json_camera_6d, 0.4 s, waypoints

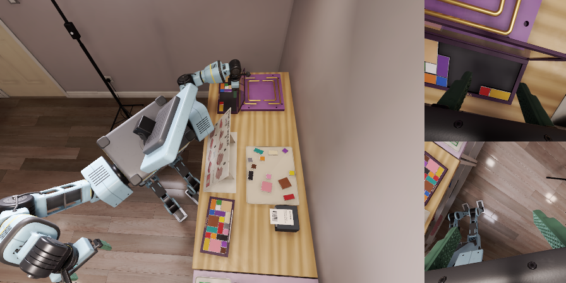R -378 375 720, 7 51 86, -72 62 -30, 110. L 152 -334 1546, 8 50 86, -3 87 -50, 68. Base. Camera 1310, -7 -51 -86
{"right": {"position": [-0.378, 0.375, 0.720], "rotation": [0.686, 0.600, -0.413, -0.724, 0.620, -0.303], "gripper": 0.110}, "left": {"position": [0.152, -0.334, 1.546], "rotation": [0.996, -0.013, -0.083, -0.030, 0.866, -0.500], "gripper": 0.068}, "base": [0.000, 0.000, 0.000]}

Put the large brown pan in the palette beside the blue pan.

{"right": {"position": [-0.378, 0.375, 0.720], "rotation": [0.685, 0.600, -0.413, -0.724, 0.620, -0.302], "gripper": 0.110}, "left": {"position": [0.202, -0.253, 1.431], "rotation": [0.996, -0.082, -0.038, 0.051, 0.857, -0.513], "gripper": 0.068}, "base": [0.000, 0.000, 0.000]}
